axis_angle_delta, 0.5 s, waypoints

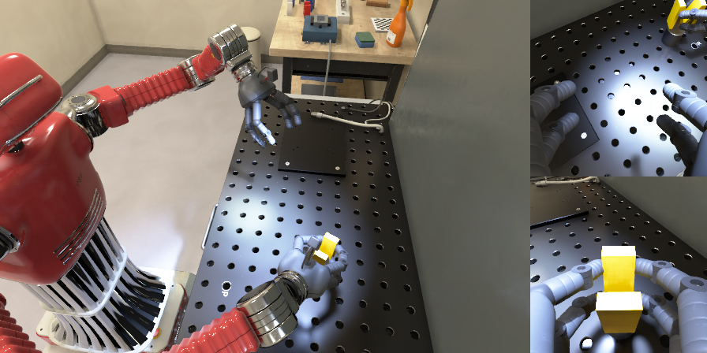R 757 -66 95, 42 78 -46, 88 -47 2, 23, tips 18 -19 146, 18 20 146, -18 20 145, -18 -20 145. L 629 201 191, 57 -39 -72, -55 -83 0, 85, tips 18 51 147, 18 -50 147, -18 -50 147, -18 50 147. Camera 683 -441 703, -10 68 -72, 99 14 0

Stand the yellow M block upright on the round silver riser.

right position: 0.0 0.0 -1.2; rotation: 0.27 -0.95 -0.14 0.1; gripper: 0.8; thumb: 0.0 2.4 -1.1; index: 0.0 -3.4 -1.8; middle: 0.0 -3.3 -1.6; ring: 0.0 3.3 -1.6
left position: 0.0 0.0 0.0; gripper: 8.5; thumb: 0.0 0.0 0.0; index: 0.0 0.0 0.0; middle: 0.0 0.0 0.0; ring: 0.0 0.0 0.0
